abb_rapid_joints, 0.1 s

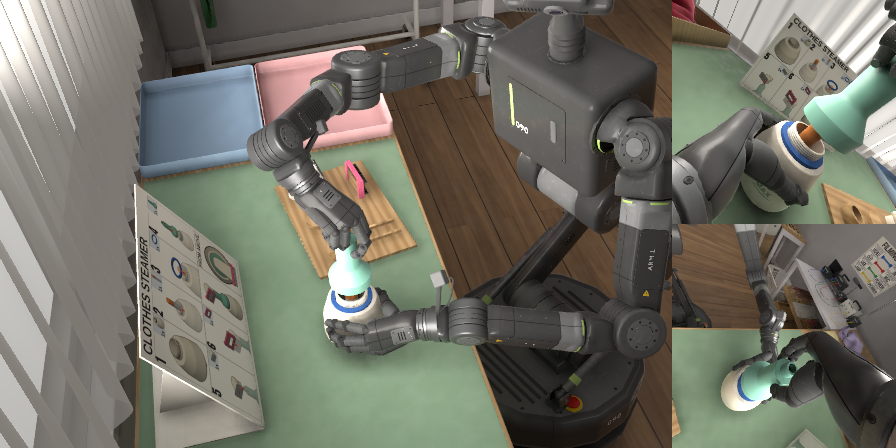R joints 108 2 -84 36 128 -94 -75, 575 25 227, 0 0 -100, -42 91 0, 35, tips 15 22 124, 24 72 125, 6 71 125, -10 42 59, -22 41 53. L joints 32 26 -31 98 55 -27 60, 581 34 61, 17 -95 -25, -99 -17 -1, 96, tips 15 19 120, 21 -98 127, 4 -100 126, -12 -102 122, -28 -97 106. Torso joints 194. Base. Camera 1043 880 1192, -34 -64 -68, -83 54 -9
T_ROB_R: MoveAbsJ [108.3,2.1,-84.1,35.9,127.6,-93.7,-75.5], vmax, fine, tool0;
T_ROB_R: g_MoveTo 34.6;
T_ROB_R: Set_thumb [15.5,22.2,124.5];
T_ROB_R: Set_index [23.8,72.2,125.4];
T_ROB_R: Set_middle [6.0,71.4,125.3];
T_ROB_R: Set_ring [-10.2,41.7,59.0];
T_ROB_R: Set_little [-21.8,40.7,53.4];
T_ROB_L: MoveAbsJ [31.9,25.5,-31.0,98.0,55.1,-27.4,59.7], vmax, fine, tool0;
T_ROB_L: g_MoveTo 96.0;
T_ROB_L: Set_thumb [15.2,18.8,119.8];
T_ROB_L: Set_index [20.9,-98.4,126.5];
T_ROB_L: Set_middle [3.8,-100.2,126.5];
T_ROB_L: Set_ring [-12.4,-101.6,122.1];
T_ROB_L: Set_little [-27.6,-96.6,106.3];
Set_torso [193.6];
Set_base [0.0,0.0,0.0];

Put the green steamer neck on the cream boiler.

T_ROB_R: MoveAbsJ [107.1,2.7,-84.3,37.6,126.6,-92.1,-75.5], vmax, fine, tool0;
T_ROB_R: g_MoveTo 19.4;
T_ROB_R: Set_thumb [15.5,25.5,123.9];
T_ROB_R: Set_index [23.4,69.2,124.8];
T_ROB_R: Set_middle [6.0,69.2,124.5];
T_ROB_R: Set_ring [-10.2,41.2,60.6];
T_ROB_R: Set_little [-20.7,40.1,54.9];
T_ROB_L: MoveAbsJ [31.9,25.5,-30.9,97.8,54.9,-28.0,60.1], vmax, fine, tool0;
T_ROB_L: g_MoveTo 88.6;
T_ROB_L: Set_thumb [14.2,4.0,122.7];
T_ROB_L: Set_index [20.2,-85.3,129.2];
T_ROB_L: Set_middle [3.9,-92.8,127.0];
T_ROB_L: Set_ring [-11.6,-96.6,122.9];
T_ROB_L: Set_little [-27.9,-98.2,106.1];
Set_base [0.0,-0.2,0.0];
